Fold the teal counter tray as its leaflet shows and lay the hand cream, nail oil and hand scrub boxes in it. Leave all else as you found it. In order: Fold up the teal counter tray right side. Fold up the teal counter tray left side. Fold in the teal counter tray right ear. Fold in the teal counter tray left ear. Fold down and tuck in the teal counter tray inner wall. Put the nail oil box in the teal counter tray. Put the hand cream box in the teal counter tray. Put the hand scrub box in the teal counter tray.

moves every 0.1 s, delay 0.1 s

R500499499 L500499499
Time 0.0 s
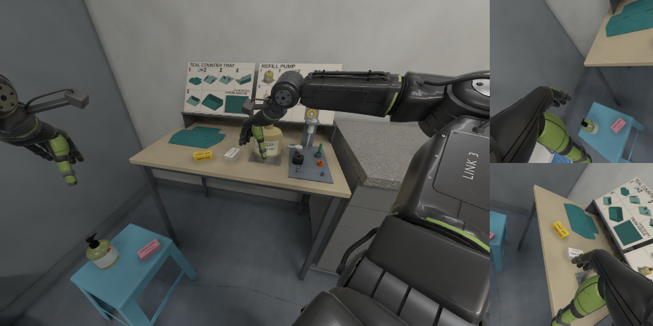C534 R509565367499600499441500581096t515488623i521606624m504606625r487607622l472604602e591517311 L398558329501600500560500420096t515512623i521394624m504394625r487393622l472396602e404562256 E464534

R500497499 L500497499
R500491498e500493500 L500492498e500493500
R500484498e500485500 L500485498e500486500
R499478499e500480500 L499479498e500480500
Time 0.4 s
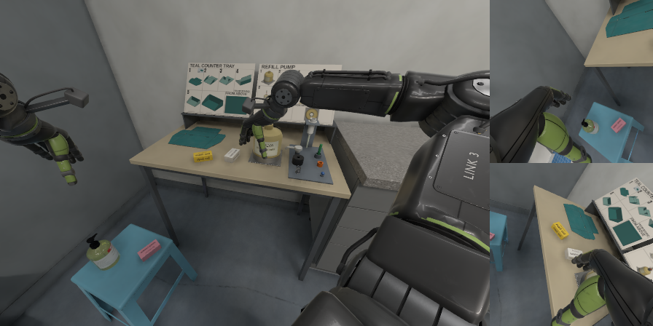C534 R509565367499600499441500580096t515488623i521606624m504606625r487607622l472604602e591518311 L398557329501600500560500420096t515512623i521394624m504394625r487393622l472396602e404563256 E464534

R499475499e499479500 L499475499e501477501
R500475499e499479500 L500474499e501476501
R500477498e500480500 L500478498e501479501
R500479498e500481500 L500480498e500481500
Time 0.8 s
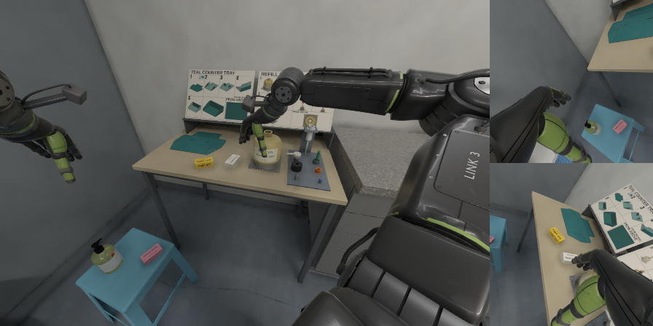C534 R509564367499600499441500580096t515488623i521606624m504606625r487607622l472604602e591517311 L398556329501600500560500420096t515512623i521394624m504394625r487393622l472396602e404562256 E464534

R500479498e500481500 L500480499e500481500
R500479499e500481500 L500479499e500480500
R500480499e500481501 L500480498e500481500
R500480498e500480501 L500479498e500481500
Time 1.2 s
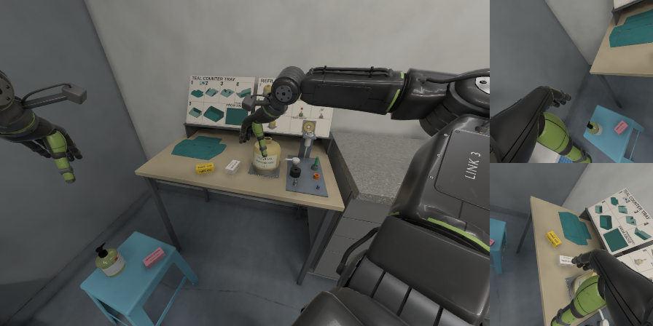C534 R509563367499600499441500580096t515488623i521606624m504606625r487607622l472604602e591517311 L398556329501600500560500420096t515512623i521394624m504394625r487393622l472396602e404562256 E464534

R500478498e500479501 L500479498e501480500
R500476499e499478500 L500477499e501478501
R500478499e499480500 L500479499e500479500
R500481498e500482501 L500481498e500482500
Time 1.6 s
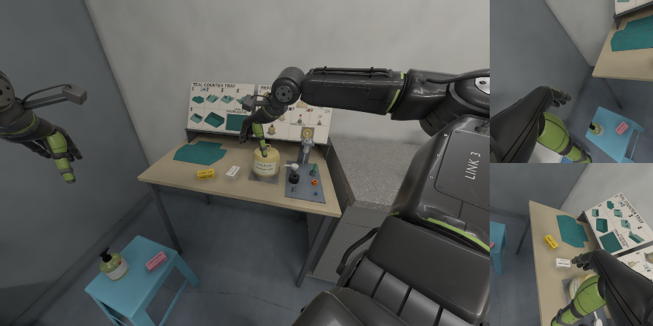C534 R509564367499600499441500580096t515488623i521606624m504606625r487607622l472604602e591516311 L398556329501600500560500420096t515512623i521394624m504394625r487393622l472396602e404561256 E464534

R499485498e500482502 L499485498e500486499
R499491498e500488502 L500491498e500491499
Re500496501
hold
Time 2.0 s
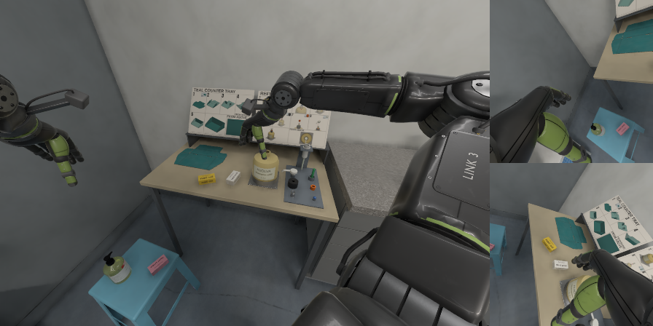C534 R509566367499600499441500581096t515488623i521606624m504606625r487607622l472604602e591517311 L398558329501600500560500420096t515512623i521394624m504394625r487393622l472396602e404563256 E464534

hold
hold
R500498499
L499499499
R502499499
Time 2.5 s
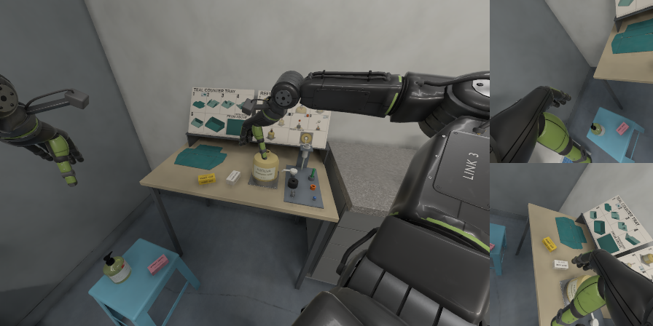C534 R509566367499600499441500580096t515488623i521606624m504606625r487607622l472604602e591517311 L398558329501600500560500420096t515512623i521394624m504394625r487393622l472396602e404563256 E464534

R504498499500501501500
R507498500500502501500
R510498501500503502500e506503496
R513498501499504502500e508504494
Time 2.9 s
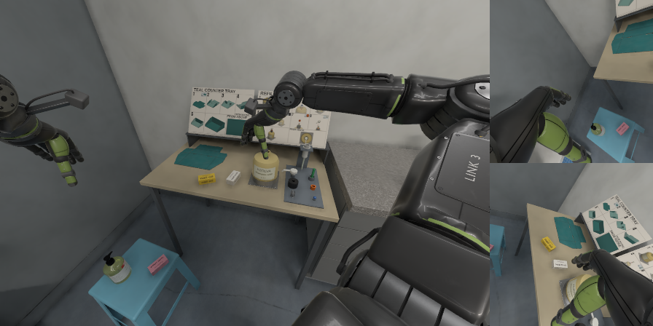C534 R510565368498600499441499581096t515488623i521606624m504606625r487607622l472604602e593518311 L398558329501600500560500420096t515512623i521394624m504394625r487393622l472396602e404563256 E464534

R514498501499504503500e510507495
R516499501499505503500e511509495
R517501501499505504500e512511494
R517502501498505504500e513514494
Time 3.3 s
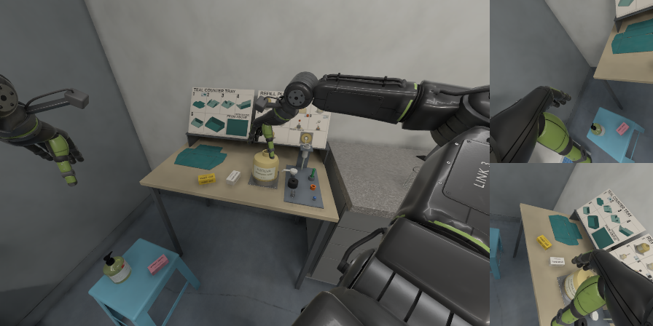C534 R516565369494600498446498584096t515488623i521606624m504606625r487607622l472604602e597521308 L398558329501600500560500420096t515512623i521394624m504394625r487393622l472396602e404562256 E464534

R516503500497505505500e513516495
R515505499497505505500e513518496
R513507498497504506500e512520496
R510508498496504506500e511521497
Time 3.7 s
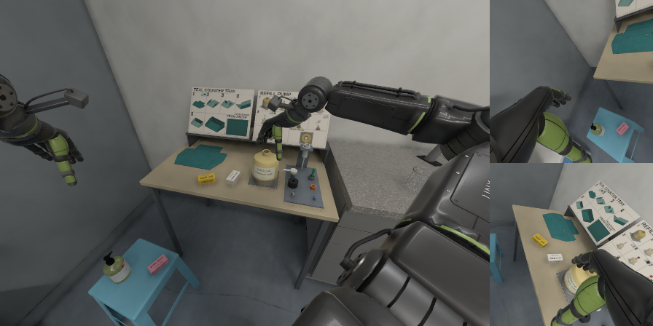C534 R523567369485599495454498589096t515488623i521606624m504606625r487607622l472604602e603528306 L398558329501600500560500420096t515512623i521394624m504394625r487393622l472396602e404562256 E464534

R506509497496503506500e509524500
R501510495496502507500e507527502
R496512494495500507500e504527504
R491512493495499506500e501527507
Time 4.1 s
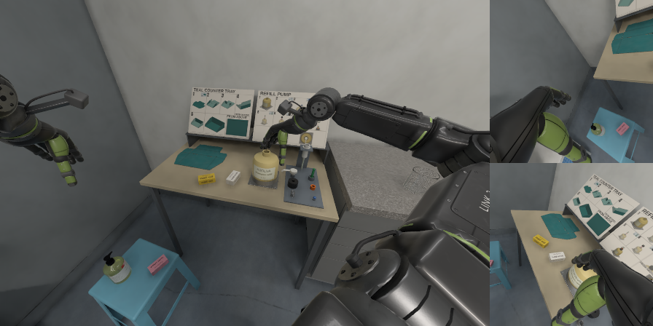C534 R526572369475596490458498591096t515488623i521606624m504606625r487607622l472604602e608539305 L398558329501600500560500420096t515512623i521394624m504394625r487393622l472396602e404563256 E464534

R486510492496498506500e499528509
R480508491496496506500e495526512
R476507490496495506500e491523515
R472506488496494505500e488522516
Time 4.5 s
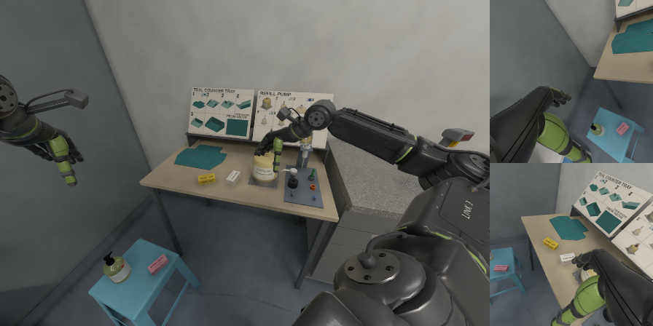C534 R519576365466592482455501589096t515488623i521606624m504606625r487607622l472604602e607550309 L398558329501600500560500420096t515512623i521394624m504394625r487393622l472396602e404563256 E464534

R468503486498492504500e485519518 Le500499500
R466499485499491503500e482513519 Le499499500
R465497484499491501500e480508520 Le499499500
R465495482501491500500e478505521 L500499498
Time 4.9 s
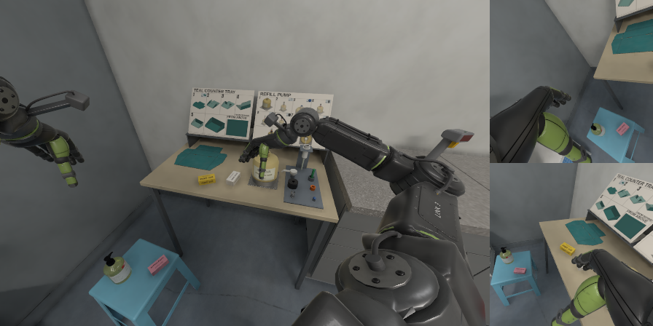C534 R506579360463589474445501584096t515488623i521606624m504606625r487607622l472604602e601559316 L398558329501600500560500420096t515512623i521394624m504394625r487393622l472396602e404563256 E464534

R465493481502490500500e479501519
R466492480503490499500e477496519
R469490481504491497500e477492518
R472490481505491496500e476488516 Le501500501
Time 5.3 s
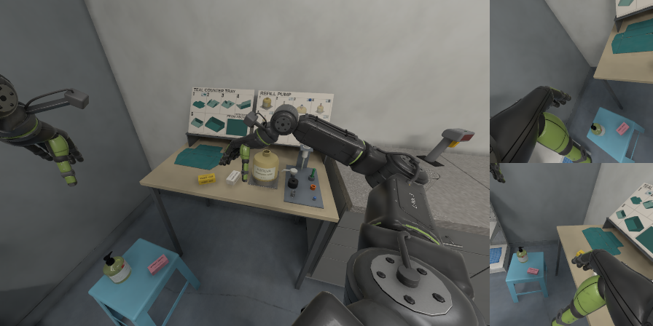C534 R491576352468590471434500575096t515488623i521606624m504606625r487607622l472604602e591559325 L398558329501600500560500420096t515512623i521394624m504394625r487393622l472396602e404562256 E464534

R474490481505492496500e478484514 Le501501501
R477490482506492495500e480481511
R480490483507493495500e481480509
R483490485507494495500e482480507
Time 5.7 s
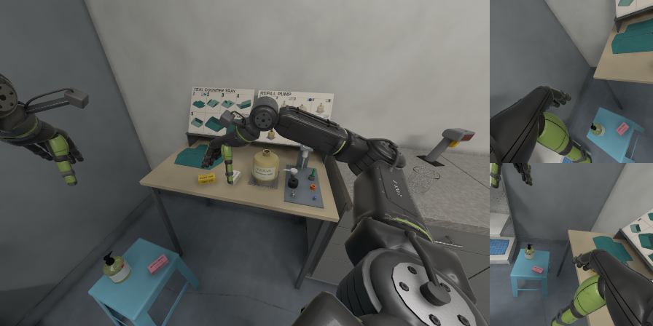C534 R481573346476594474426500567096t515488623i521606624m504606625r487607622l472604602e581552331 L398558329501600500560500420096t515512623i521394624m504394625r487393622l472396602e404562256 E464534

R486491486507495494500e483482506
R489491488508496494500e484480504
R491492490508497495500e487478501
R493493492507497495500e489480500
